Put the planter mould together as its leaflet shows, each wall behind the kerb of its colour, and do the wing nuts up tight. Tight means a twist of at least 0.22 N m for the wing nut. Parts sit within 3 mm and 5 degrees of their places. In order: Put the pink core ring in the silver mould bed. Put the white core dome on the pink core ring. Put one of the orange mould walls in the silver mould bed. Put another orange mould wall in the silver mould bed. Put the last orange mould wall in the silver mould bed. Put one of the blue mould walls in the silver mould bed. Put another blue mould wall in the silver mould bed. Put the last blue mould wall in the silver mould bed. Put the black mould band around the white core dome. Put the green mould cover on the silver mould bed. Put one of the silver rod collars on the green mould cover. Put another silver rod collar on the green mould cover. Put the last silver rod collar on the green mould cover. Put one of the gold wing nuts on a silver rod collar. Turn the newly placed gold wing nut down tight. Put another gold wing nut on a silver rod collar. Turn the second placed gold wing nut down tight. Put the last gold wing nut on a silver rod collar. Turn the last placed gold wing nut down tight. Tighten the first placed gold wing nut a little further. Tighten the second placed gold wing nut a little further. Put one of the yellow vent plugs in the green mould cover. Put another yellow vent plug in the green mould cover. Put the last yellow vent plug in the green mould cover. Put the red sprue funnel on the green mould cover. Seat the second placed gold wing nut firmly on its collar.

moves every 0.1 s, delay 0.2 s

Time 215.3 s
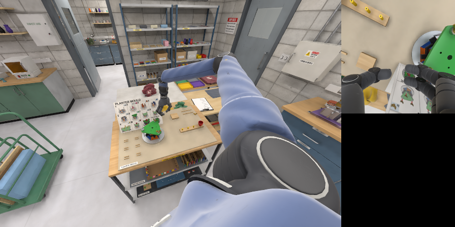C541 R493678461499600500431499428026t500475658i515524659m485524660e574548404

R555512525501481500500t500501500i500499500m500499500
R555512525501481500500t500500501i500501500m500501500e514504496
R555512525501481499500i500502501m500502501
R554511525501481499500
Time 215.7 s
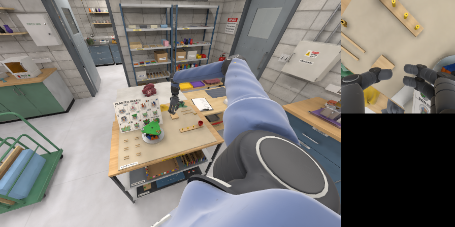C541 R513685472499600499451499413024t500476658i515522659m485522659e584552401

R555513524501482500500e512518495
R555511525501483500500e510521497
R555511525501484500500e503516499
R554510526501485500500
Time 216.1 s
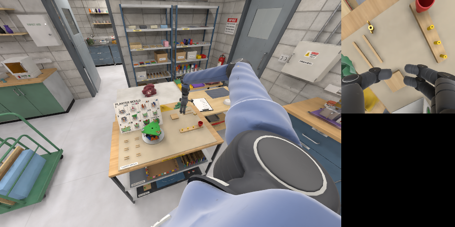C541 R538690484499600499477499403026t500475658i515523660m485524660e590555399

R553512524501487499500
R547514522501489499500e486522504
R539515519501491500500
R528519511501495499500
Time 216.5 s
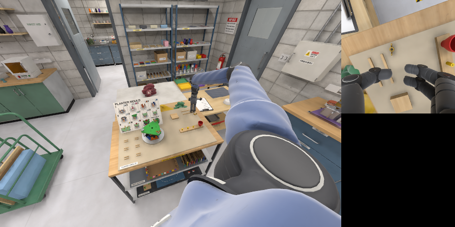C541 R562697496499600499499499400026t500475658i515523660m485524660e589560399

R515521505
R505519501
R502512499501500500500
R500505498
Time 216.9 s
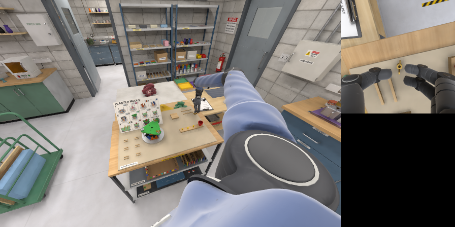C541 R569705499500600499502499400026t500475658i515523660m485524660e584567401

hold
hold
hold
hold
